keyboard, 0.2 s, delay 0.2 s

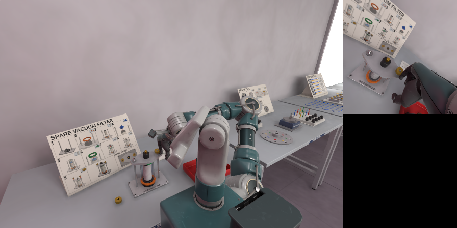R -42 479 693, 0 100 -1, -48 1 88, 27, tips 15 17 124, 14 76 125, 6 44 74, -10 40 66, -21 39 60. Base. Camera 657, -1 37 93, 100 2 0

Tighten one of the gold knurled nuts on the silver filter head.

> d1 r11 s1 x2 index 0 2 1
